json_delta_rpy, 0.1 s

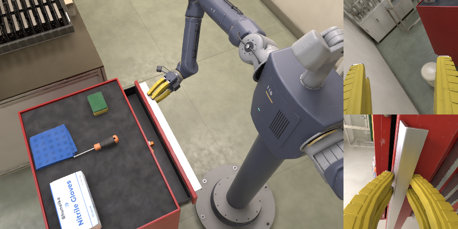R 411 -418 916, 92 34 -19, -18 -7 -98, 22. L 258 581 1205, 89 -24 -39, -41 -80 -43, 110. Camera 630 376 2095, -20 -49 -85, -93 36 1

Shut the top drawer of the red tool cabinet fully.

{"right": {"position": {"x": 18.5, "y": 1.1, "z": 0.0}, "grip": 0.02}}
